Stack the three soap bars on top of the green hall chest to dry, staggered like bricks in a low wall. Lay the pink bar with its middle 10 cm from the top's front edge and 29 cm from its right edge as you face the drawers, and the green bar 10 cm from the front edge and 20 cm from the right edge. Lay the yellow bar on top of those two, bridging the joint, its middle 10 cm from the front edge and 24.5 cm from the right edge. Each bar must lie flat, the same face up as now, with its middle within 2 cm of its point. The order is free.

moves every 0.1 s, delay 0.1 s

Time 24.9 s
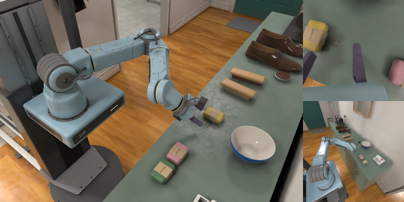C543 R546666398574565483477501403072e496632486

R515501526499518501500
R514501526499518501500
R513500525499517501500
R510500519499513501500
R508500513500509500500
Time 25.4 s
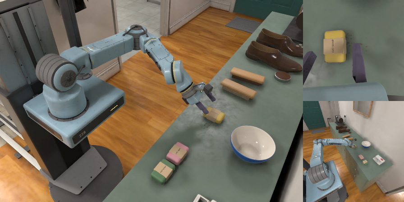C543 R554666412564566460447500415072e481635503

R504500506500505500500
hold
hold
hold
hold
R500501499
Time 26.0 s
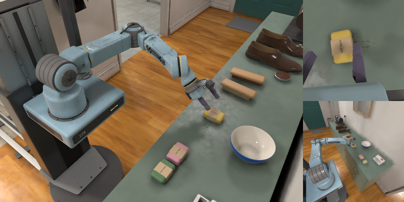C543 R556666416560566455439500420072e479634505

hold
hold
R500502499
R503511498
R507521496
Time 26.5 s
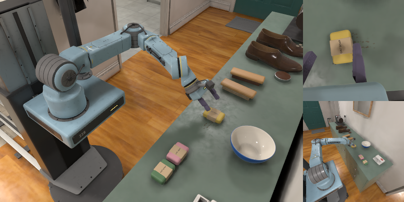C543 R556667415560566455439500420072e479635505

R509527495
R508528496
R506524497e503523493
R504519497500499500489
R504510500
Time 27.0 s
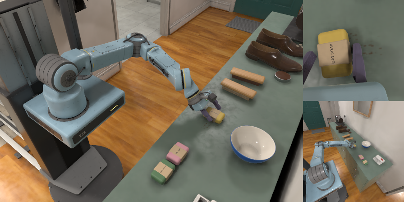C543 R560680413560566455439500420072e481645501

R504503504500500500500
hold
R501500502
hold
R500500501500500500481
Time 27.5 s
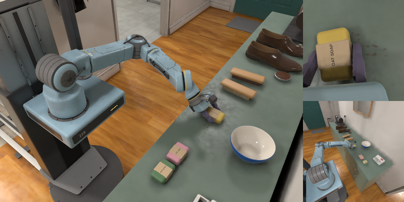C543 R561682414560566455440500420061e481647501

R500501500
hold
hold
hold
hold
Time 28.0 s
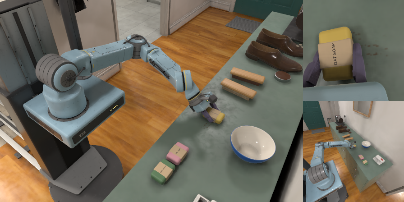C543 R561682414560566455440501420051e481647501

R500496499
R500488499
R500478500
R500473500e502478502
R500478500e501483502
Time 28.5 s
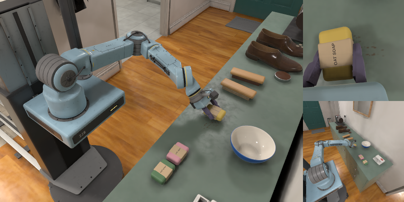C543 R561676414560566455440500420051e482643501

R500489500e501492500
hold
hold
hold
hold
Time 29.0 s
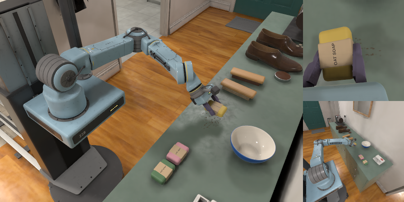C543 R561672414560566455440500420051e482638502

hold
R500499501
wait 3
R498496497500496500500
R495492492500491500500
R491489487500487500500
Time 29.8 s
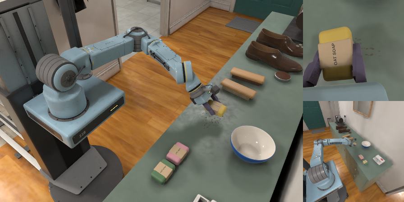C543 R560670413562566457443500418051e482638502

R489488484500484500500
R488488481500482500500e519486482
R487489479501481500500e523483477
R486492479501482500500e524483473
R485495479500482500500e525480467
